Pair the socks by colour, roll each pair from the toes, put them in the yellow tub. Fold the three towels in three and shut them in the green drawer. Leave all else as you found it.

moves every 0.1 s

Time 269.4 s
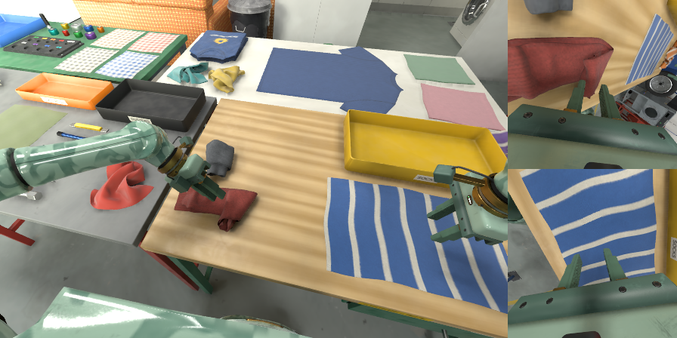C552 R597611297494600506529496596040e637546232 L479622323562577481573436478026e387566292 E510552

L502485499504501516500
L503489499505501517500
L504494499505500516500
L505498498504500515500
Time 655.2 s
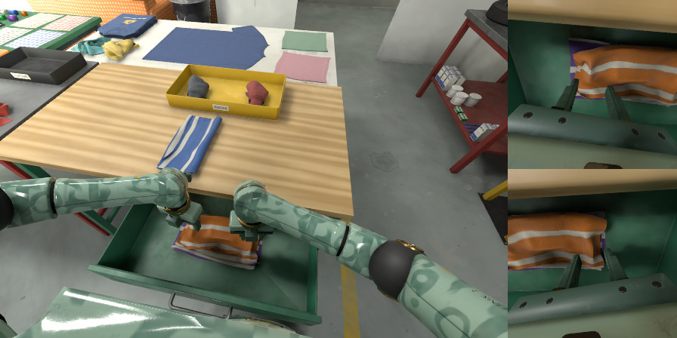C552 R499659311500600500600500498041e561596273 L452659321500600500593500464048e392576291 E510552

R500480499 L500479500
R500480499 L500480499
R500482500 L501483499
R500486500 L500486500
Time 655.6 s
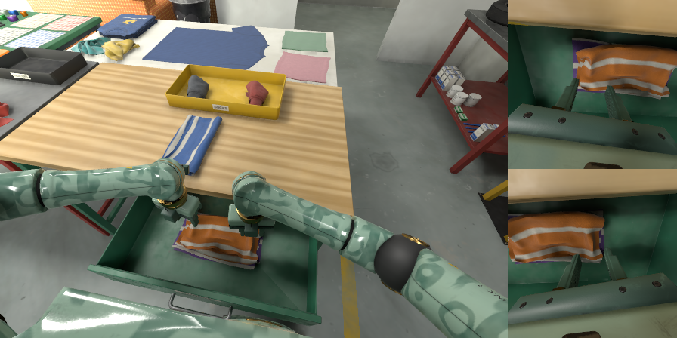C552 R500651311500600500600500499041e562594275 L452651321500600500593500464048e390572291 E510552

R500490500 L500490500
R500494500 L500494500
hold
hold
hold
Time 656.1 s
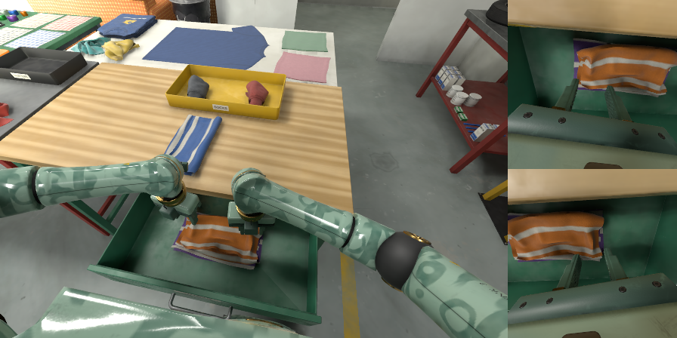C552 R500649311500600500600500498041e563594276 L452649321500600500593500464048e389571292 E510552

R502491500500500500503 L500491500500501500540
R504482501 L500482502500503500540
R506477502 L500476504500505500540
R508475503 L500475506500506500519
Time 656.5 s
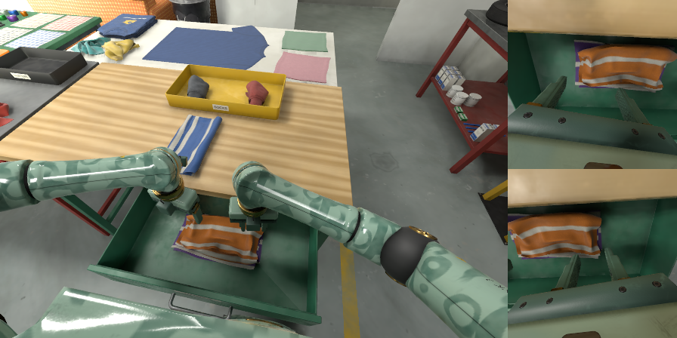C552 R501644311500600500600500499044e565591278 L452644321500600500592500461088e388568292 E510552

R509474504 L499475507500508500500
R510476504 L498476508499509500500
R511480504 L499480510499509500500
R512485504 L499485511500509500500
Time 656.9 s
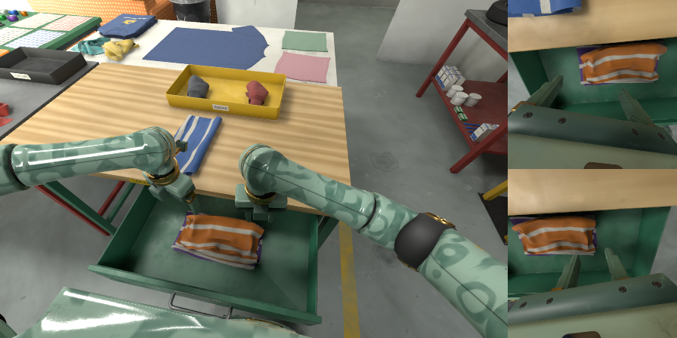C552 R505632313500600500600500499044e570586282 L451632325500600500586500448100e387563294 E510552

R514488504 L498489513500511500500
R516489504 L496490516500513501500
R519490505 L496490520500514500500
R520490506 L496491522500515500500
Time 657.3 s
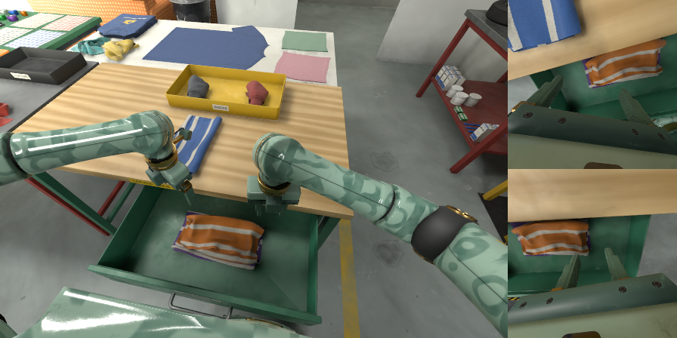C552 R512627315500600500600500499044e576583283 L450627333500600500574499433100e388561296 E510552

R522491506 L494492524501516500500
R523492506 L494493525500516500500
R524492506 L495493526500517500500
R525493507e517497495 L495494527501518500500
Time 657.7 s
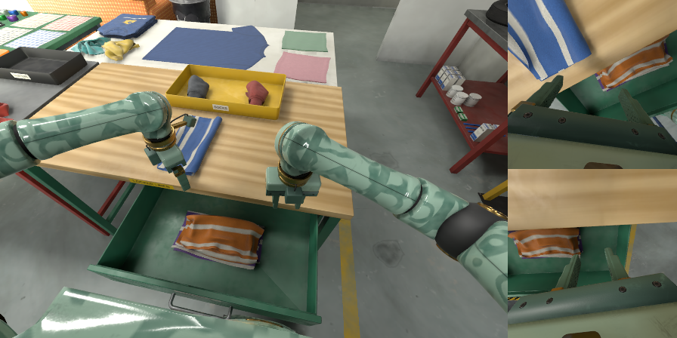C552 R523623318500600500600500498044e585580282 L447624344500600499555499416100e391560299 E510552

R525495507 L495495526501518500500
R525496507 L495496526501517500500
R525497507 L496497525501517501500
R525498507 L497498524501517501500
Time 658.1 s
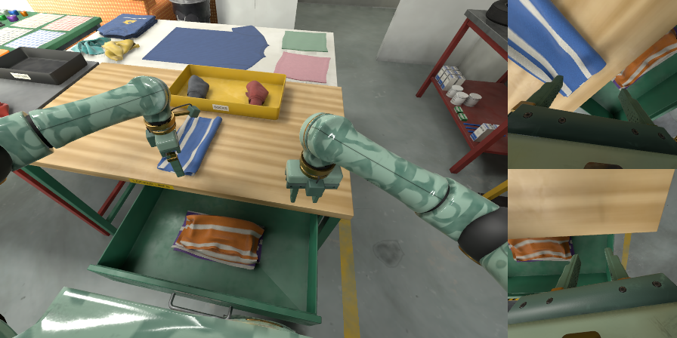C552 R534621321500600500600500499044e592579280 L446623356500600499530499405100e396561303 E510552

R527499509 L497501525501517500500
R530500510e513501492 L498504525500517500500
R532500512 L499507526500518500500
R532500512 L499509526501518500500
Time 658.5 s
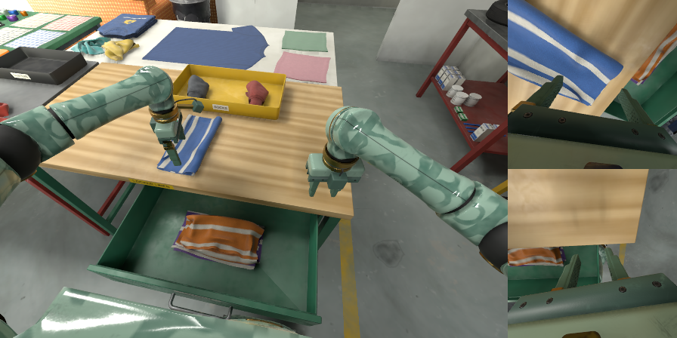C552 R547621326500600500600500499044e598578276 L445624367500600499503499400100e404562308 E510552

R531499512 L499510524502517500500
R526500509 L499510520501514501500
R518500506 L499510514501510501500
R509500503 L500510507501505500500
